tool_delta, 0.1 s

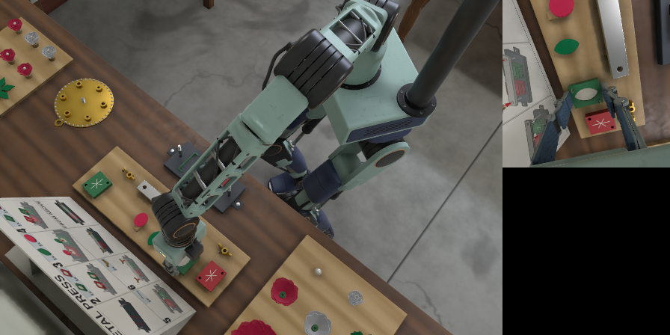R -81 1120 315, 0 100 0, 65 0 76, 55. Base. Camera 1909, 6 90 44, 100 -6 0

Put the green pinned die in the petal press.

R500500499500500500494 B500500500
